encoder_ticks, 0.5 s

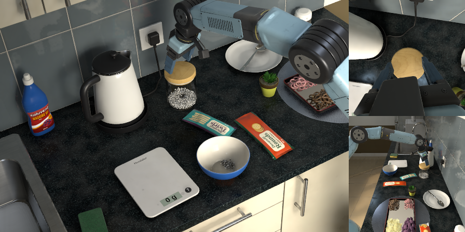R joints 58 41 -21 66 18 55 -9, 465 -810 159, 12 -32 -94, -94 -33 0, 73. Camera 1089 509 1245, -31 -68 -67, -88 47 -8
2709,2519,1809,2802,2247,2676,1947,73

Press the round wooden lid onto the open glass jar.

2679,2405,1793,2901,2219,2688,1946,94
